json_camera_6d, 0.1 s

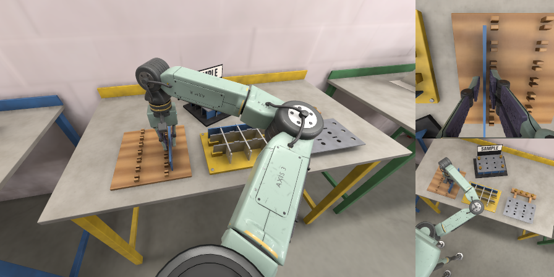R -140 14 597, 0 73 69, -98 13 -14, 18. Base. Camera 1320, 0 -73 -68
{"arm": {"position": [-0.140, 0.014, 0.597], "rotation": [0.194, 0.672, -0.714, -0.981, 0.132, -0.142], "gripper": 0.018}, "base": [0.000, 0.000, 0.000]}

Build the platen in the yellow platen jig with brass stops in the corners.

{"arm": {"position": [-0.139, 0.017, 0.601], "rotation": [0.194, 0.673, -0.714, -0.981, 0.132, -0.142], "gripper": 0.018}, "base": [0.000, 0.000, 0.000]}
